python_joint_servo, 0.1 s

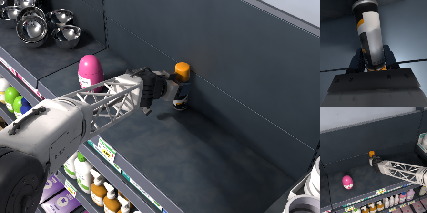R joints -26 -22 59 81 -90 24 102, 811 310 103, 91 0 -42, 0 100 0, 47. Camera 43 -408 956, 51 54 -67, 74 -68 2
arm.servo_j([-0.462, -0.379, 1.024, 1.406, -1.568, 0.412, 1.776])
arm.gripper.move(0.047)

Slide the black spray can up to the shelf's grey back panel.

arm.servo_j([-0.387, -0.423, 1.038, 1.436, -1.604, 0.348, 1.779])
arm.gripper.move(0.041)
